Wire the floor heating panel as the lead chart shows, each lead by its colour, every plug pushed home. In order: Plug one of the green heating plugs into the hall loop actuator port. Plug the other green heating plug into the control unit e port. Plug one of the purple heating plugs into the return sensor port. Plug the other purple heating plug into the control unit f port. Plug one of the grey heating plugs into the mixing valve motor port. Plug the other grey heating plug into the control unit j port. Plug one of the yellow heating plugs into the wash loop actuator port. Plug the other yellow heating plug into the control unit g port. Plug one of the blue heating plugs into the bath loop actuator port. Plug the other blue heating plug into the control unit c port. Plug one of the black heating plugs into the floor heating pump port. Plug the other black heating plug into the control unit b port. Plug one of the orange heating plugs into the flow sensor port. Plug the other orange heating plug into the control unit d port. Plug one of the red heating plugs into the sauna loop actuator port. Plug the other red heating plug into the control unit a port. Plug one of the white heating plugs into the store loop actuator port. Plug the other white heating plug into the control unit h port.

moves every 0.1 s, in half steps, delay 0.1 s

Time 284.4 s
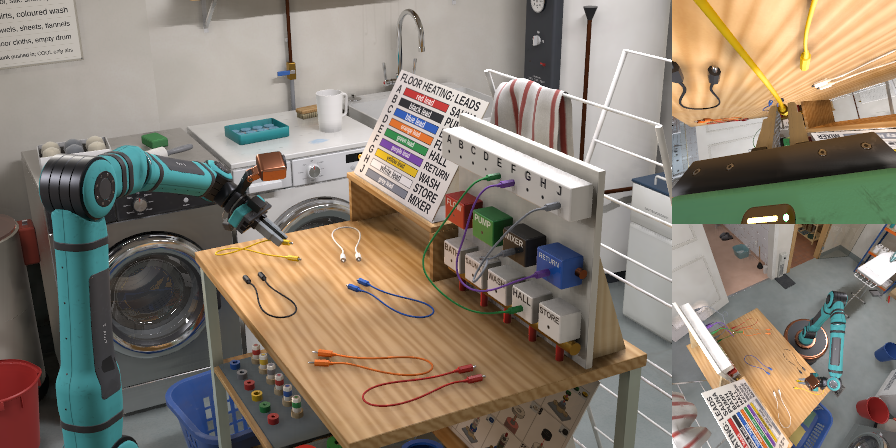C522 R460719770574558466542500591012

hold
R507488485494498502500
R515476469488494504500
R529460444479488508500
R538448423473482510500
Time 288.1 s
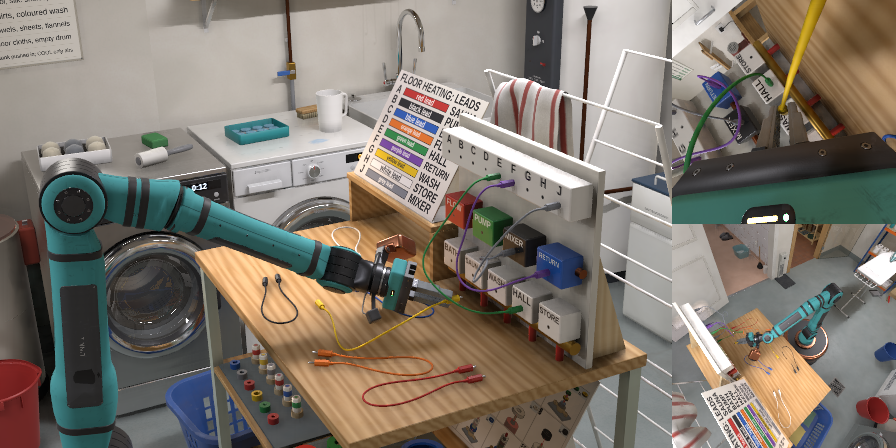C522 R552714674595525484483591539012

R568504535
R553502528
R532500516
R514498509
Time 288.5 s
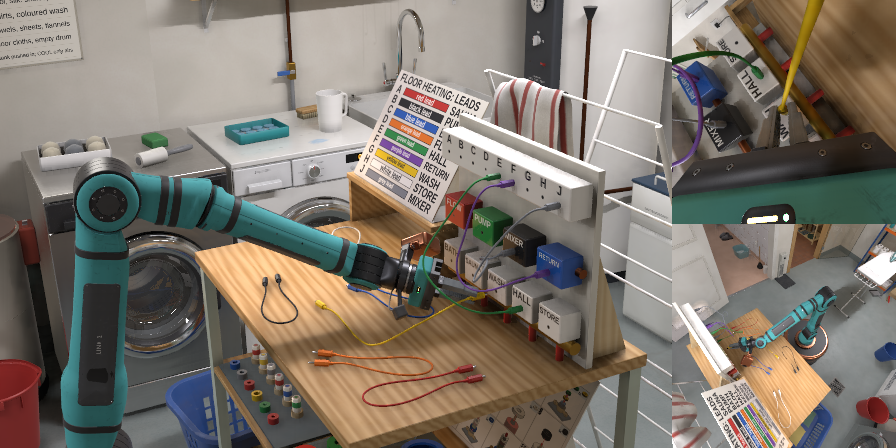C522 R565716680595525483483591539012

R502496503
hold
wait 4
R497496502
R495496504
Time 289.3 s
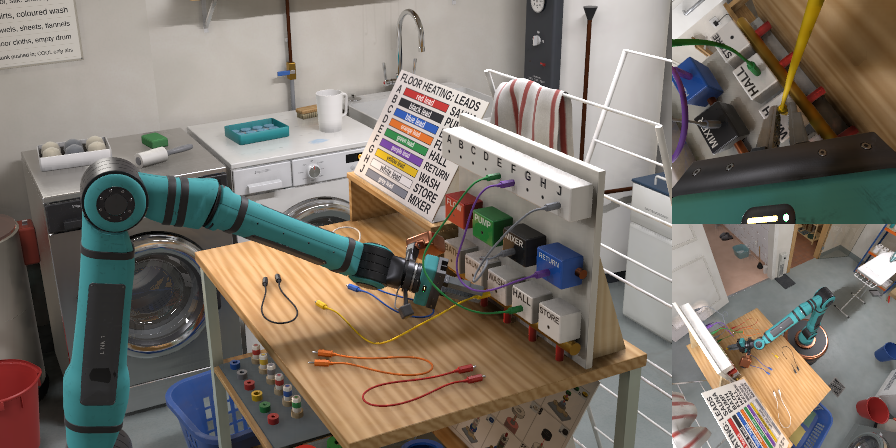C522 R567716681596525484483591539012

hold
hold
hold
R498494501498504501500
R500492503498506504500
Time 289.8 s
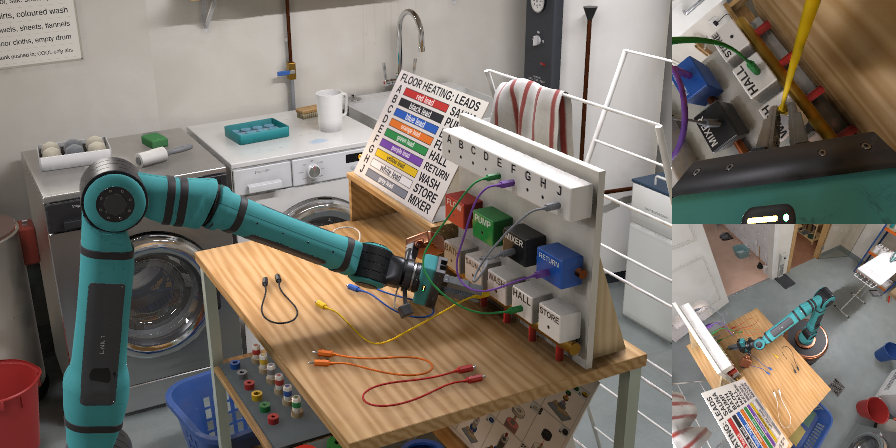C522 R567716681596525484483591539012

R506492505498506504500
R513492508
R517494510500502500500
R518496511
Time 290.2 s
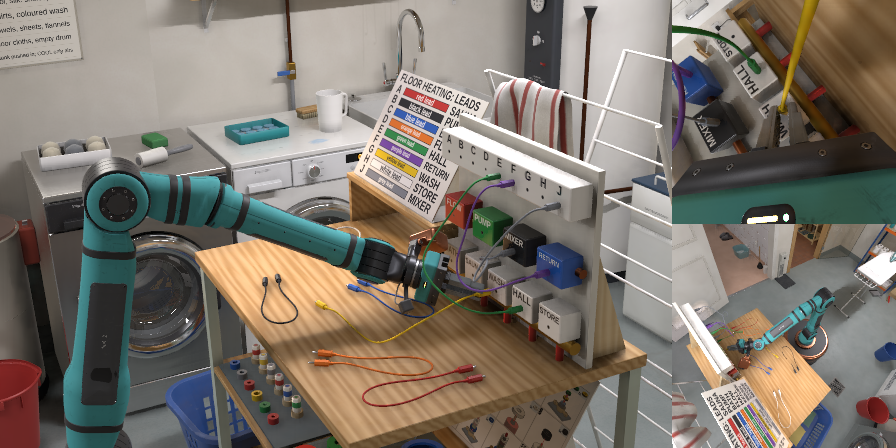C522 R568715682594527481482591538012

R518498511
R524496512
hold
R515494507
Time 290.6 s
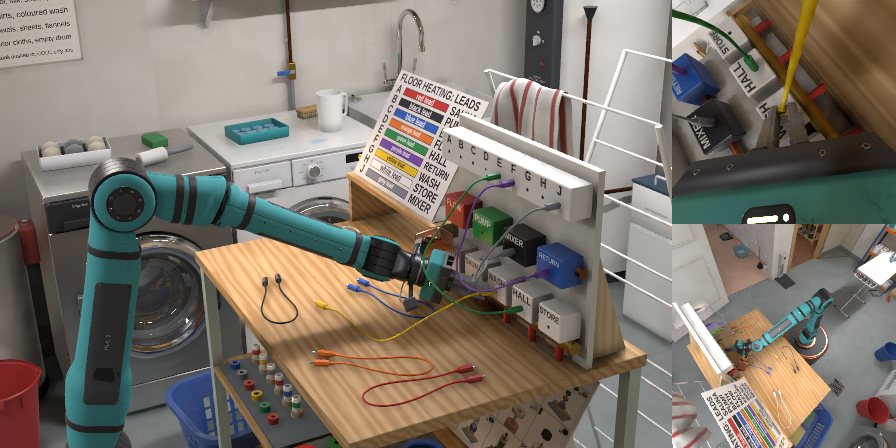C522 R570715683594527479482591539012

hold
hold
R504494502
R501492502500498497517
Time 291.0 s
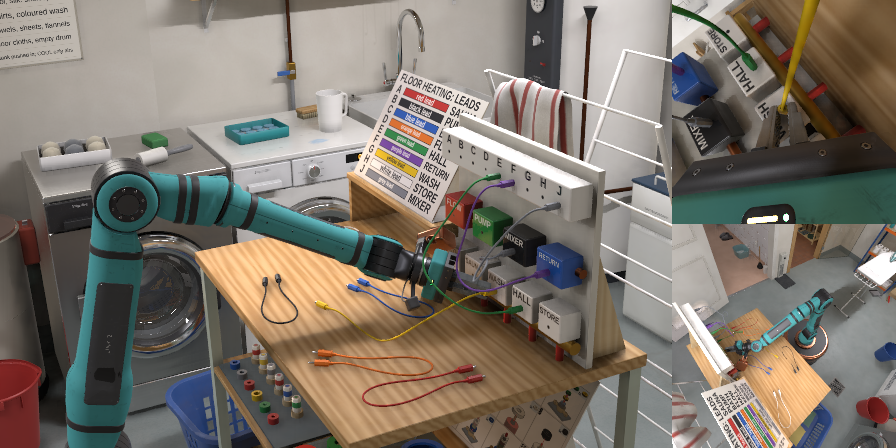C522 R571716684594528479482590539012

R498492501
R500492503500498497500
hold
R493496500
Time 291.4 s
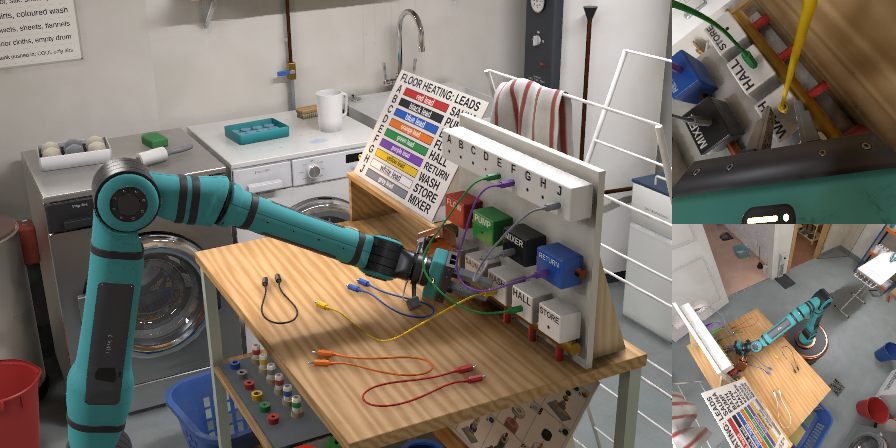C522 R572715684594527480483591539029

R478494497
R455490493
R425484483498504501500
R403484472498508504500
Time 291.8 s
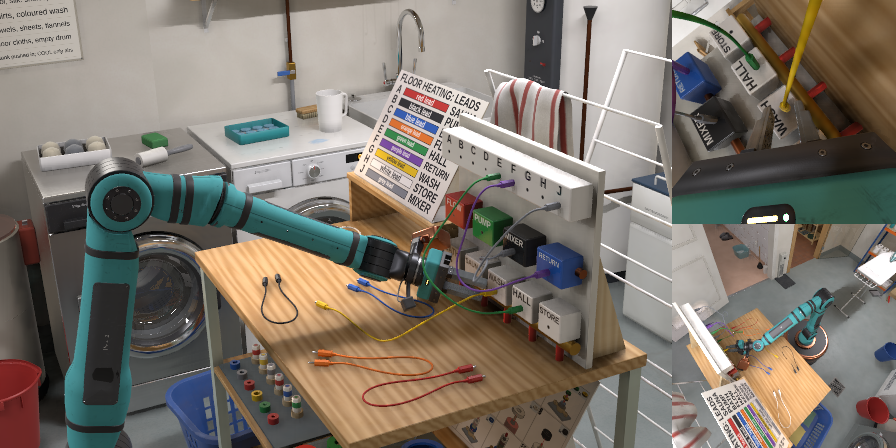C522 R567714683594526480483591539029

R389482457498516507500
R381480443497522510500
R377478441496526515500
R376474449499524518500
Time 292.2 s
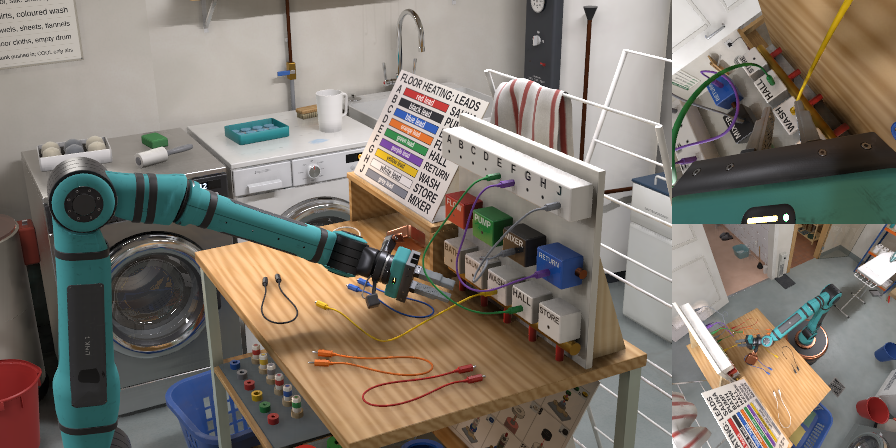C522 R549711676591529471483591539029

R383476486504512522500
R395478525509496526500
R411482565513480528500
R422486587516470528500
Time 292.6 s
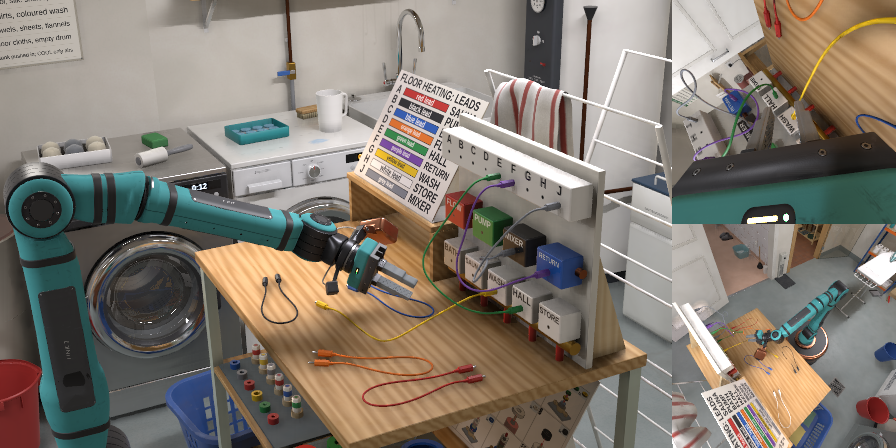C522 R529708674585541467473587542029

R431490595515464531500
R434490593516460533500
R436492589515454534500
R439496582513450535500
